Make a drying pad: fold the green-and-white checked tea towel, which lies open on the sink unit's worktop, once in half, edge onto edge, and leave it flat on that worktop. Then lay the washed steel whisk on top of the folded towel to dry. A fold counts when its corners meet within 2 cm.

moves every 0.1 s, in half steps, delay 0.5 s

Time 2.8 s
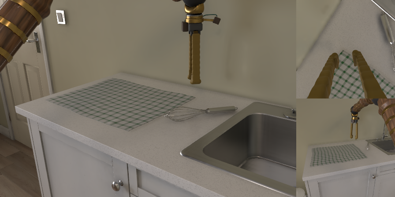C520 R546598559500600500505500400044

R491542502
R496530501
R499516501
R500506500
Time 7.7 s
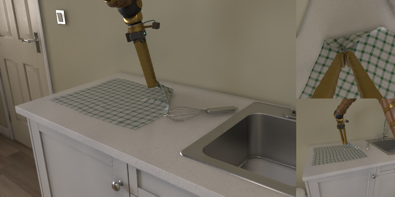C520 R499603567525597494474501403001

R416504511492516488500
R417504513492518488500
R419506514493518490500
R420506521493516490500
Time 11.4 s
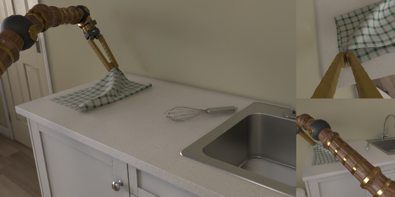C520 R454605642548581467427516434000

R497510503
hold
hold
hold
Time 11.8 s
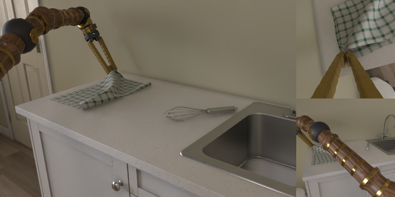C520 R451611648545585473426519435000

hold
hold
hold
hold
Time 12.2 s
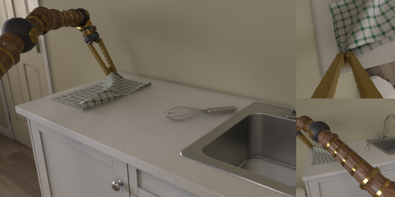C520 R451612649545585474426519436000

hold
hold
hold
hold
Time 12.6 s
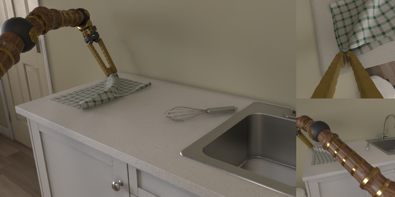C520 R451612649545586474426519436008

hold
hold
R499490499510508508512
R497478497520518517500
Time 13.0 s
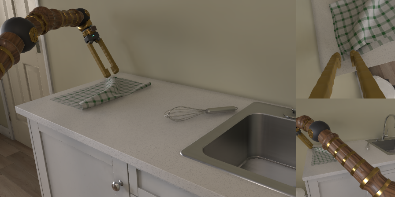C520 R451612649545586474426519436030

R499464493523520522500
R501460489521520524500
R507468475519520524500
R515476463517520525500
R515484460517522525500
R513490464519522524500
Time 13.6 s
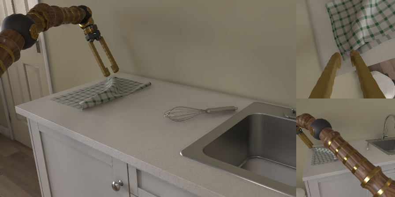C520 R451609648536591479419519444030

R509494471520520522500
R507494481520518522500
R505496488513512515500
hold
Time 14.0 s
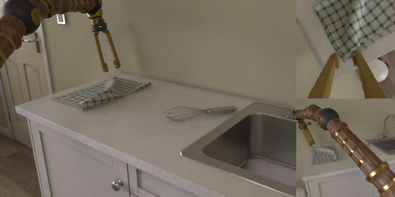C520 R453603642518598487409511459042

hold
hold
R498520513
R495540524
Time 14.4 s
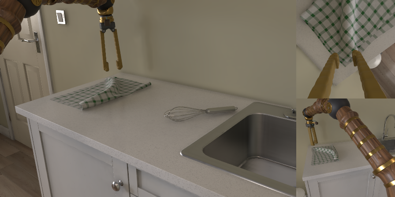C520 R455602637501600499404501474042

R495552521
R498550510
R500540503500500500500
R499524501500500500495
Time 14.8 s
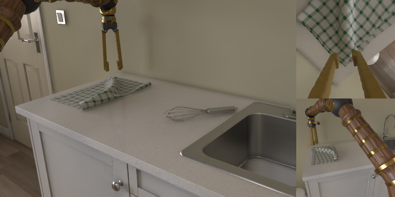C520 R454602637500600501403500474042

R500508500
R500500500500500500490
R500500500
R500502500500500500490
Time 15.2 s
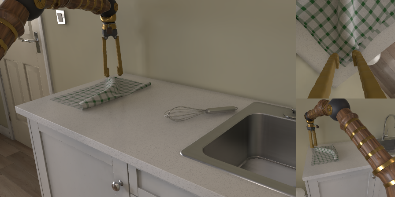C520 R454613640500600500403500474042

R500500500
R500498500500500500490
R500500500
R500502500500500500490
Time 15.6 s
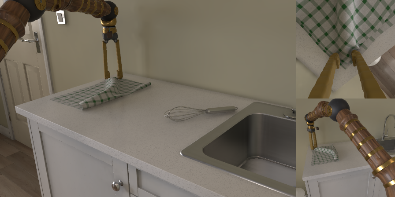C520 R453615640500600500403500474033

R500500500
R500498500500500500493
hold
R499500499
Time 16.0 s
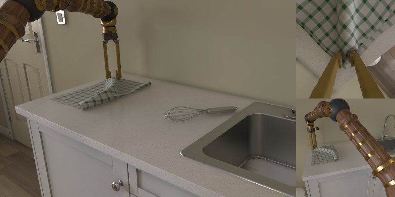C520 R454615641500600500403500474019

R499500499500500500495
hold
hold
hold
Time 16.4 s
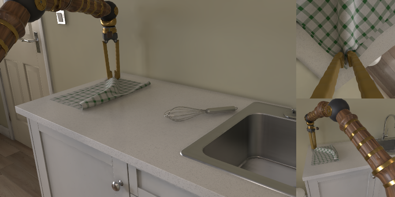C520 R454615641500600500403500474005

R500502500
hold
hold
hold
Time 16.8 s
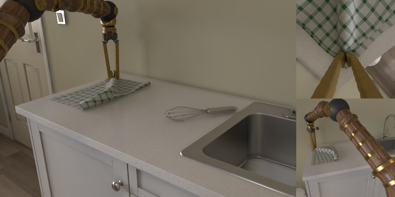C520 R453615640500600500403500474002

R501486499
R501470501
R501458501
R501454504
R501454516
R499466525
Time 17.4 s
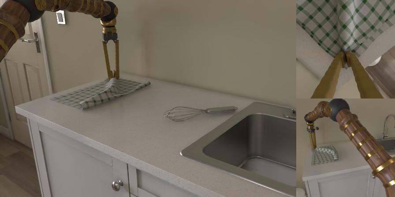C520 R453615640500600500403500474002

R497496527
R497524527
R498544518
R500544506
